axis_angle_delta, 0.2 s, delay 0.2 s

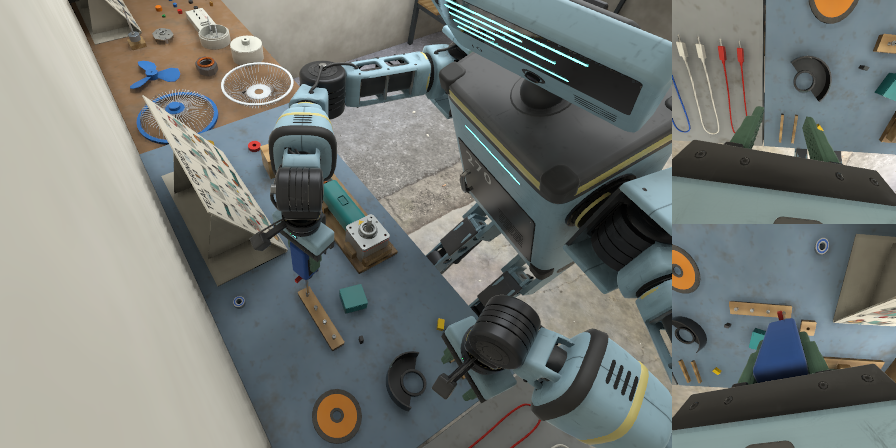R 540 -11 182, 0 0 -100, 44 -90 0, 42. L 375 301 166, 0 0 -100, 1 -100 0, 56. Base. Camera 662 385 861, -25 -54 -81, -92 39 3

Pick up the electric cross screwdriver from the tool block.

right position: 0.0 0.0 0.3; gripper: 3.2
left position: 0.0 0.0 0.0
base: 0.0 0.0 0.0
